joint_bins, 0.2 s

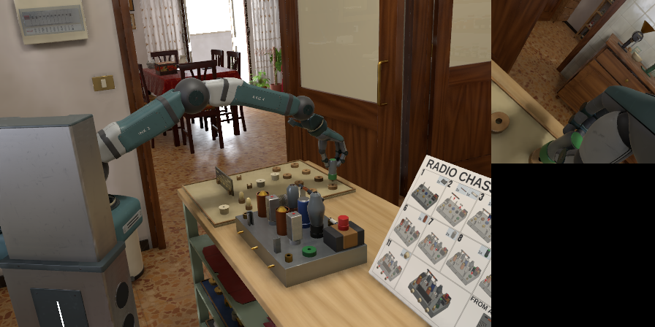R joints 55 58 53 33 0, 512 -618 919, 0 0 -100, 57 -82 0, 19, tips 15 30 124, 21 64 125, 4 65 125. Torso joints 582. Base. Camera -944 -660 1422, 92 21 -32, 20 -98 -8

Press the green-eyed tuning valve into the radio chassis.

128 126 126 132 128 10 128 128 128 128 128 128 128 128 128 128 128 128 128
